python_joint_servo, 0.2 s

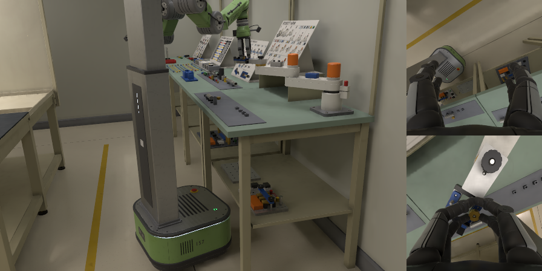R joints -30 -32 79 65 119 143 -76, 403 -32 1015, 6 -6 -100, -66 -75 0, 0, tips 18 -4 145, 18 6 145, -18 16 145, -18 -16 146. L joints 100 -20 50 87 106 164 -128, 21 540 992, 0 0 -100, 68 73 0, 126, tips 18 74 147, 18 -74 147, -18 -74 147, -18 74 147. Torso joints 832. Base. Camera -644 -1604 1196, 42 85 -30, 89 -46 -4
right.servo_j([-0.524, -0.558, 1.371, 1.137, 2.079, 2.490, -1.333])
right.gripper.move(0.000)
right.move_thumb(0.018, -0.004, 0.145)
right.move_index(0.018, 0.006, 0.145)
right.move_middle(-0.018, 0.016, 0.145)
right.move_ring(-0.018, -0.016, 0.146)
left.servo_j([1.745, -0.343, 0.874, 1.527, 1.846, 2.865, -2.226])
left.gripper.move(0.126)
left.move_thumb(0.018, 0.074, 0.147)
left.move_index(0.018, -0.074, 0.147)
left.move_middle(-0.018, -0.074, 0.147)
left.move_ring(-0.018, 0.074, 0.147)
torso.move(0.832)
base.move(0.000, 0.000, 0.000)

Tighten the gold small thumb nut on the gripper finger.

right.servo_j([-0.519, -0.558, 1.373, 1.135, 2.079, 2.491, -1.339])
right.move_thumb(0.018, 0.021, 0.128)
right.move_index(0.018, -0.031, 0.118)
right.move_middle(-0.018, -0.022, 0.121)
right.move_ring(-0.018, 0.024, 0.121)
left.servo_j([1.744, -0.347, 0.876, 1.530, 1.845, 2.865, -2.226])
